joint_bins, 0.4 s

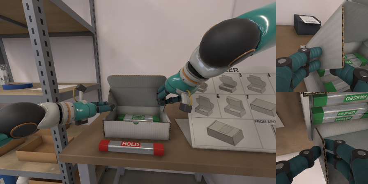R joints 99 76 -96 139 28 -73 29, 500 -206 134, 75 0 -66, 18 96 20, 0, tips 0 -9 144, 12 7 146, -12 7 146. L joints 46 38 -40 104 -154 21 -60, 581 0 102, 68 -71 -19, -69 -71 14, 1, tips 0 9 146, 12 -8 146, -12 -9 146. Torso joints 448. Base. Head -14 12. Camera 195 -23 243, 95 -24 -21, -24 -97 0

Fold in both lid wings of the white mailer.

127 128 127 129 125 128 129 0 128 128 128 128 128 128 128 128 128 125 126 129 126 125 120 124 1 128 128 128 128 128 128 128 128 128 128 128 128 128 128 128
